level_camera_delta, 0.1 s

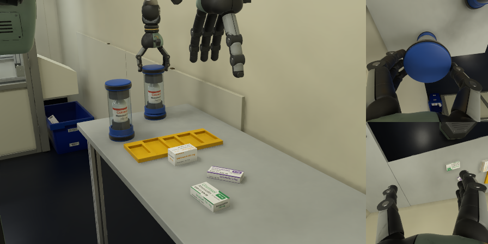R 66 141 728, 0 100 0, -34 0 94, 126, tips 0 -75 145, 23 74 147, 0 74 147, -23 74 147. L -132 349 1671, 0 100 -1, -96 0 -29, 93, tips 0 56 145, 23 -50 147, 0 -55 146, -23 -48 147. Base. Camera 574, 0 34 94, 100 1 0

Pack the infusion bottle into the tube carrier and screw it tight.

R501500501 L500504500499545500485t500468498i500518499m500521500r500516499 B500500500
